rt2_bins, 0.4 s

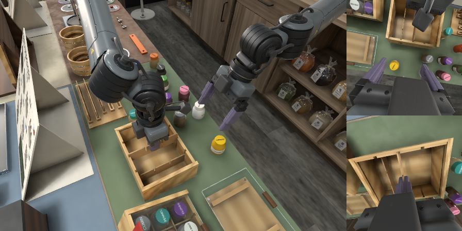R 409 -88 883, 0 0 -100, -69 -72 0, 2. L 303 52 959, 30 -30 -91, -71 -71 0, 94. Base. Camera 711 61 1415, -61 -19 -77, -31 95 1

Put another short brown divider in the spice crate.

0 127 128 120 128 128 128 255 128 128 128 128 128 128 0 128 128 128
